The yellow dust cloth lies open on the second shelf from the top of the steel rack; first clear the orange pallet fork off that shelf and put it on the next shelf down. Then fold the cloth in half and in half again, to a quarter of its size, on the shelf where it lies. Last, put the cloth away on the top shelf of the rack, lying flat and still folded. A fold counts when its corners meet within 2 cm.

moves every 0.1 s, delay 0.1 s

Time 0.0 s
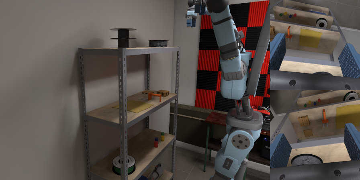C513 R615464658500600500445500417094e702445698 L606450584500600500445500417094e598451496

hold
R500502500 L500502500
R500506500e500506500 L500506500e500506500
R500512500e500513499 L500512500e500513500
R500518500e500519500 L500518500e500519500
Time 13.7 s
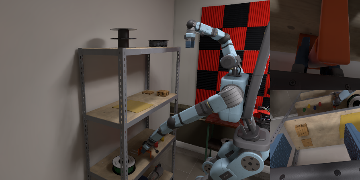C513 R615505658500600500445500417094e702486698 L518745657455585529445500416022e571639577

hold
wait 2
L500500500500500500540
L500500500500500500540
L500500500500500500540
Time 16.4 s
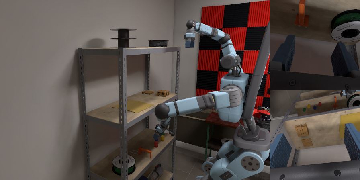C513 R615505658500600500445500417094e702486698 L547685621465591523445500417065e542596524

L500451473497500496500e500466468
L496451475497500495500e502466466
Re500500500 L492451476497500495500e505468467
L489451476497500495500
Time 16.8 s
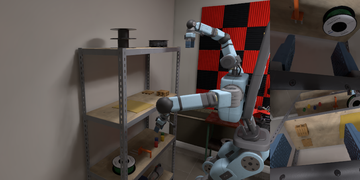C513 R615505658500600500445500417094e702486698 L545664609471594519445500417065e543581510

L487451477497501495500
L486451478496501496500
L486451478496500496500
L485451478497500495500
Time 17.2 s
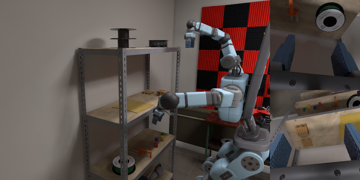C513 R615505658500600500445500417094e702486698 L540642599477596515444500417065e547571496

L485451478497500495500e512481476
L483451480496500495500e510482482
L479454484496500494500e507485490
L469464495495500493500
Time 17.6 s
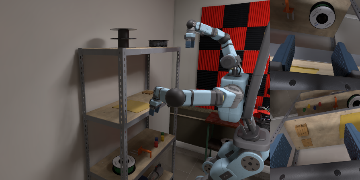C513 R615505658500600500445500417094e702486698 L532621591485598510444500417065e552564487

L459476508495501492500
L455492520495501492500
L458503525495501494500
L466507523496501495500e488498538
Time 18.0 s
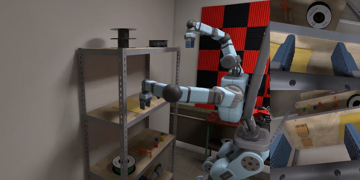C513 R615506658500600500445500417094e702486698 L514616597497600503443501418065e547562501

L476505517497500497500
L488503509
L497501502500500500500
hold
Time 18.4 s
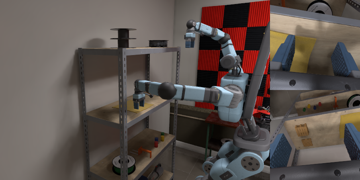C513 R615505658500600500445500417094e702486698 L508617602500600500443500418065e544562509

hold
L491507508504500498460
L483513514507500495500
L484519512507500495500
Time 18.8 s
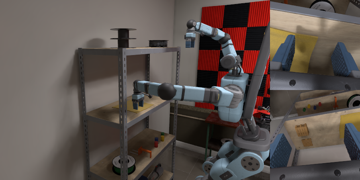C513 R615505658500600500445500417094e702486698 L504620605504600506443507418048e543564512

L489522508506500497500
L494521504503500498500
L498517502
L500509501
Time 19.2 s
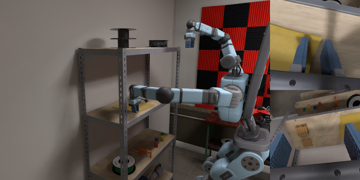C513 R615505658500600500445500417094e702486698 L501629607508599511443513419025e542570514

hold
hold
hold
hold
L500502500
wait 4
L500502500501500500481
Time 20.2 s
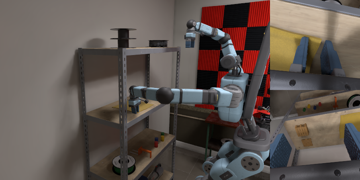C513 R615505658500600500445500417094e702486698 L501629607507599511443513419025e542570514

hold
hold
hold
hold
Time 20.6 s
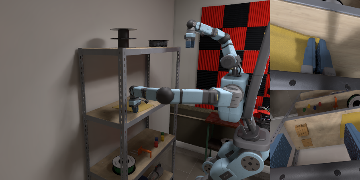C513 R615505658500600500445500417094e702486698 L501629607507599512443514419005e542570513

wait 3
L501496502499500499500
L504485505
L508473511499500500500
L512465516498500500500
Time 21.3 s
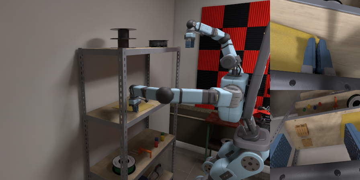C513 R614506658500600500445500417094e702486698 L502625609508599511443514419005e542568515

L515463520497500501500
L517466523496500501500e500480521
L517469525496500500500e501480523
L518470526496500500500e501482525
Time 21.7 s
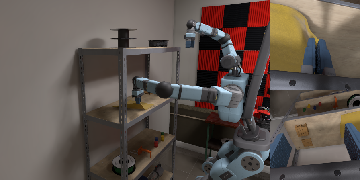C513 R615505658500600500445500417094e702487698 L509609618507600506443509418005e542559524

L520472527496500501500e502482526
L521474529496501501500
L522483530495501501500
L523499531495500501500
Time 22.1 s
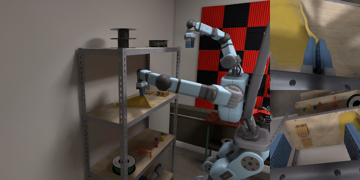C513 R615505658500600500445500417094e702486698 L518597630506600500442503418005e543553536

L522513531496500500500
L520523529496500500500
L519528526496500501500
L518529524496500501500e503508529
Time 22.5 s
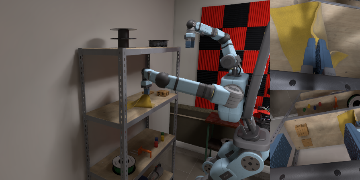C513 R615505658500600500445500417094e702486698 L527604644505600493443497418005e544555550

L515526521496501501500e504507526
L512521516497501501500e504505521
L508515510498500500500e502506513
Le501502505
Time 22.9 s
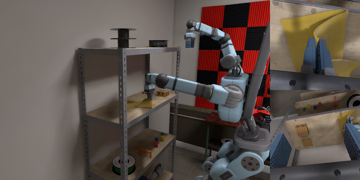C513 R615506659500600500445500417094e702486698 L533615652504599488442492419005e546558560

L500501500
hold
hold
hold
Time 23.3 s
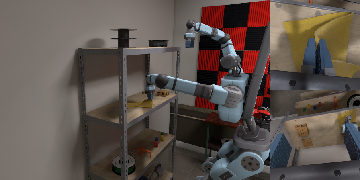C513 R615505658500600500445500417094e702487698 L533615652504599487442492419005e546558560

L501501501500499501500
L506503506501493503500
L511507511502487505500
L511513512502486505500
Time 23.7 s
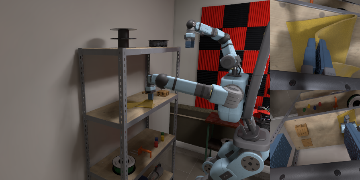C513 R615505658500600500445500417094e702487698 L536617655501599489451491413004e546557561

L510517511502487505500
L508519509502490504500
L506518506502493503500
L503511503501496501500
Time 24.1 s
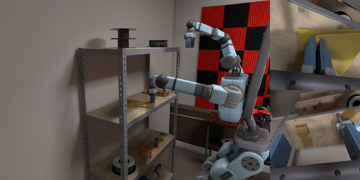C513 R615505658500600500445500417094e702487698 L539625659497600492466491406004e547560564

hold
L501500500
hold
hold
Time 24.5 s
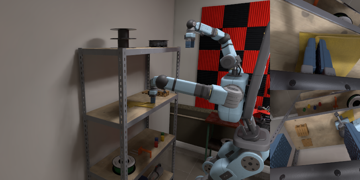C513 R615505658500600500445500417094e702487698 L540626659497600492467491406004e546560565

hold
L502500505
L504500509
hold
L501500502
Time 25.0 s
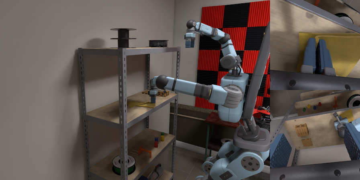C513 R615505658500600500445500417094e702487698 L541626661497600492467491406004e547561567

hold
hold
hold
L499489500500500500540
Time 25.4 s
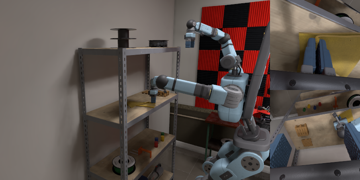C513 R615505658500600500445500417094e702487698 L541626661497600492467491406004e547561567

L498478499500500500540
L493472494501498500540
L486472488501497500540
L475478482502495499540
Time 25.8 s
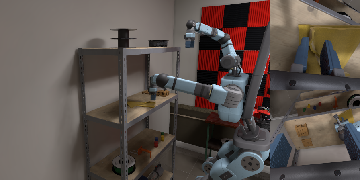C513 R615505658500600500445500417094e702487698 L539616660497600493469492405045e547556563

L467486476502493499540
L464489473502493499520e495495472
L464490473503493500500
L466490474503493500500
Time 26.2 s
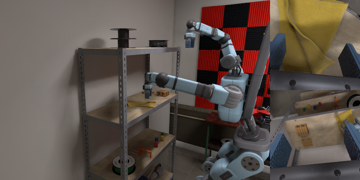C513 R614506658500600500445500417094e702486698 L525609649499600496478496403094e545554552

L468491476502493499500
L474492481502494499500
L482495487501496500500
L491497493
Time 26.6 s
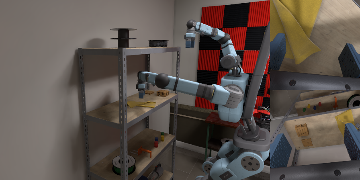C513 R615505658500600500445500417094e702486698 L512606639500600500487500401094e543555544

L497499499
hold
hold
L491508499502500500460
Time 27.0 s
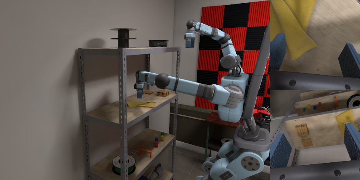C513 R615505658500600500445500417094e702486698 L510605639500600499488499401094e543555544

L481516498504499499460
L474522498505499499460
L471525499506500499466
L473526498506500499500
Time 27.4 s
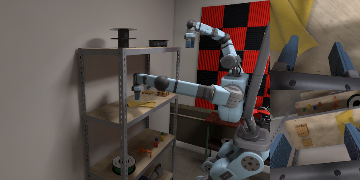C513 R615505658500600500445500417094e702486698 L502613638501600505489506401037e542562545

L477525498505499500500
L484524499503499500500
L491522500502500500500e499509504
L496519500
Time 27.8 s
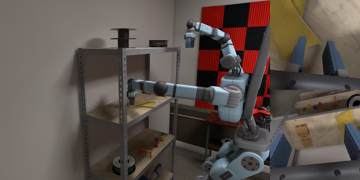C513 R615505658500600500445500417094e702486698 L493624637502599512490512401032e541568546

L499516500
L500510500
hold
hold
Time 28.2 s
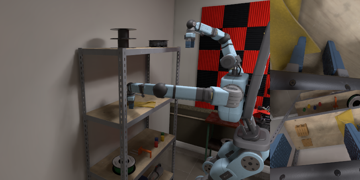C513 R615505658500600500445500417094e702486698 L492629637502599512489512401032e541570546

hold
L500501500500500500474
hold
hold
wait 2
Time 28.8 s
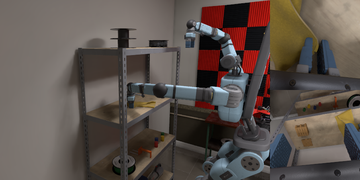C513 R615505658500600500445500417094e702486698 L492629637501599512489512401004e541570546

hold
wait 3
L499493504500498500500
L499481510501496501500
L499470518501493501500
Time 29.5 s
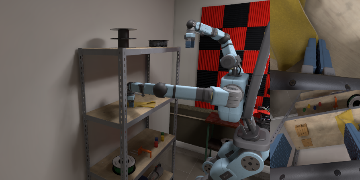C513 R614506658500600500445500417094e702486698 L492625639501599513492513401004e541568547

L499464525501489502500
L499464531501487502500
L498467534502486502500
L497476536502484502500
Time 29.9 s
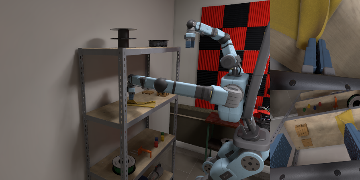C513 R615505658500600500445500417094e702486698 L491610652496599515511515402004e545562560

L497487538502483503500
L497503538502484503500
L498520537502485503500
L498532533502486502500
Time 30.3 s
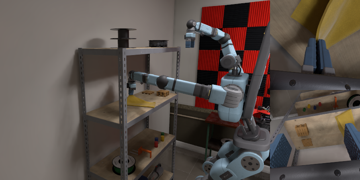C513 R615505658500600500445500417094e702486698 L490610669488598515534519408004e551564578

L497536528502488502500
L498533520501491502500
L499527514501493502500
L499517507
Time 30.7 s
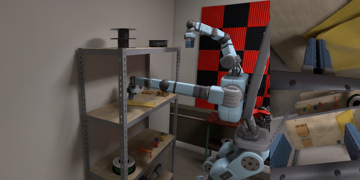C513 R615505658500600500445500417094e702486698 L489624678484598515547521414004e558574592

L500507502
hold
hold
L500500500500500500540
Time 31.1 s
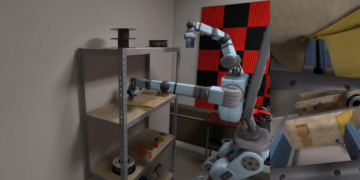C513 R615505658500600500445500417094e702486698 L489625679483597516547522414004e559575593

L500500500500500500540
L500500500500500500540
L500500500500500500540
L500500500500500500540
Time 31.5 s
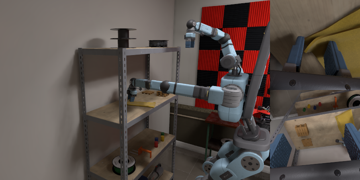C513 R615505658500600500445500417094e702486698 L489625679483597516547522414052e559575593

L500500500500500500528
hold
hold
hold
L500493501
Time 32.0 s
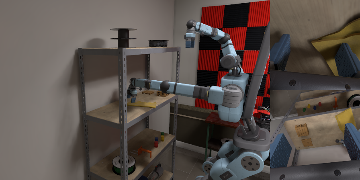C513 R615505658500600500445500417094e702486698 L489625679483597515547522414080e559575593

L500482501
L505473499500497499500
L512469497500494499500
L522475496500490498500
